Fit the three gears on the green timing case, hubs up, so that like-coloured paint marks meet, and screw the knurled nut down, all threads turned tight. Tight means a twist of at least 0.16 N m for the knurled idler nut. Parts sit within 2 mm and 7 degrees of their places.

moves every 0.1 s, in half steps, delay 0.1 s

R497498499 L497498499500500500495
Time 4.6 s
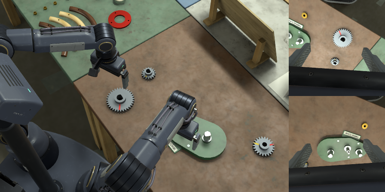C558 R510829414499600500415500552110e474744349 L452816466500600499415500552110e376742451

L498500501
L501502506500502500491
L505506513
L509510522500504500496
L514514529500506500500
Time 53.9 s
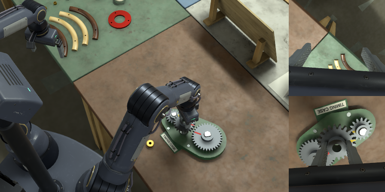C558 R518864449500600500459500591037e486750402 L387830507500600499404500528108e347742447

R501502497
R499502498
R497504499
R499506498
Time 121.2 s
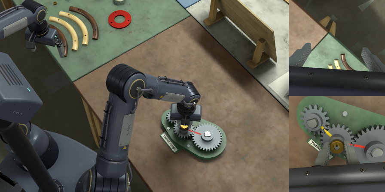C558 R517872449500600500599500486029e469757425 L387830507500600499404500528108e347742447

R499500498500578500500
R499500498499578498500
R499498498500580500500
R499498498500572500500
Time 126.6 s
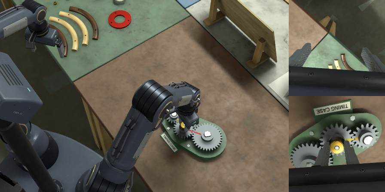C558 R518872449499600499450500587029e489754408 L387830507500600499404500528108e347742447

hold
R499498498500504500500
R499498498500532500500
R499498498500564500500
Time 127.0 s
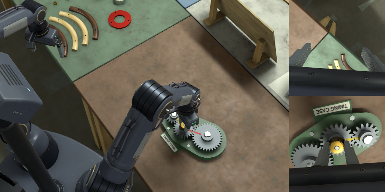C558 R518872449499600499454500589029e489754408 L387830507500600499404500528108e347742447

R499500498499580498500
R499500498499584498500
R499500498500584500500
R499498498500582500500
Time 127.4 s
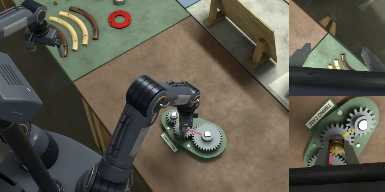C558 R517872449499600500508500600029e485754411 L387830507500600499404500528108e347742447

R499500498498584501500
R499500498498582501500
R499498498499584498500
R499498498499584498500
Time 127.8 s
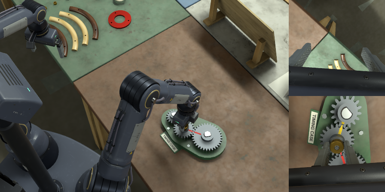C558 R517872449499600500563501578029e480754416 L387830507500600499404500528108e347742447

R499498498500584500500
R499498498500582500500
R499498498498584501500
R499498498498584501500
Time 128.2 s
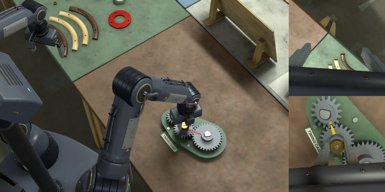C558 R517872449499600500596501528029e474755420 L387830507500600499404500528108e347742447

R499498498499582498500
R499498498499582498500
R499498498500582500500
R499500498500584500500
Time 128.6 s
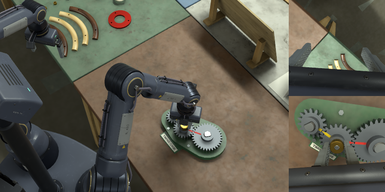C558 R517872449499600500595501470029e469758426 L387830507500600499404500528108e347742447

R499500498498584501500
R499500498498584501500
R499500498499580498500
R499498498499550498500
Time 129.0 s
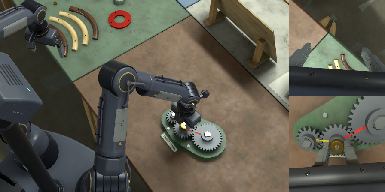C558 R517872449499600500562501421029e463761431 L387830507500600499404500528108e347742447

hold
R499498498500502500500
hold
R499498498500500500516
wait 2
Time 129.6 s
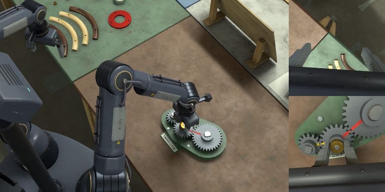C558 R517872449500600500549500413029e461763433 L387830507500600499404500528108e347742447

hold
hold
hold
hold
R501500497500474500500
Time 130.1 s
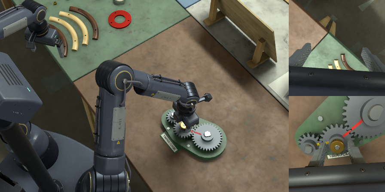C558 R517872449500600500549500413045e461763433 L387830507500600499404500528108e347742447

R499500498500426500500
R499500498501390502500
R501498497503378501500
R501498497503374501500
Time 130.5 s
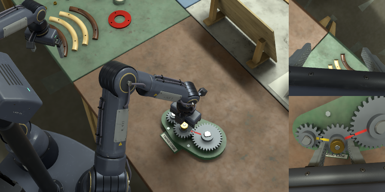C558 R517873449499600499582500443045e465760429 L387830507500600499404500528108e347742447

R499498498503372501500
R499498498500372500500
R501498497502374499500
R499498498501374502500
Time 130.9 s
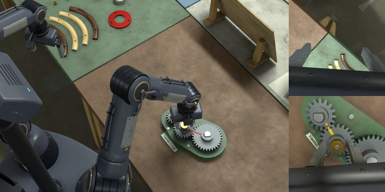C558 R517872449499600500596501528045e474756421 L387830507500600499404500528108e347742447

R499500498501374502500
R499500498500374500500
R498498496502374499500
R498498496501374502500
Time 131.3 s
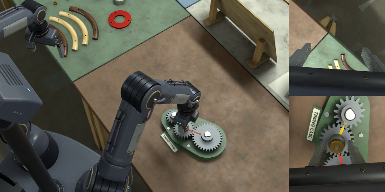C558 R518873449499600499538501593045e482754414 L387830507500600499404500528108e347742447

R501498497501376502500
R500498500501402502500
R499498498500450500500
R499500498500486500500
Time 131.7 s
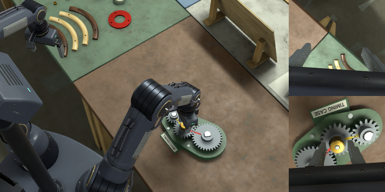C558 R518872449499600499456500590045e489754408 L388830507500600499404500528108e347742447

R497500499
hold
hold
R499498498
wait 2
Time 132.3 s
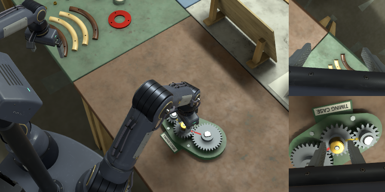C558 R518872449499600499451500587045e489754408 L387830507500600499404500528108e347742447

R499498498500500500497
hold
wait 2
R499500498502500499497
R499500498502500499497
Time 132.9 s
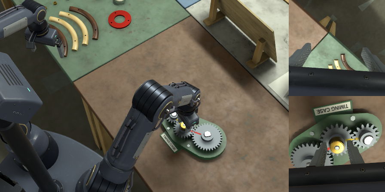C558 R518872449499600499451500587041e489754408 L387830507500600499404500528108e347742447

R499498498500500500500
R499498498500500500497
hold
R499500498500500500497
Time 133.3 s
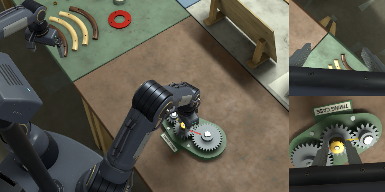C558 R517872449499600499451500587036e489754408 L387830507500600499404500528108e347742447

hold
R499498498500500500497
hold
R499498498500500500497
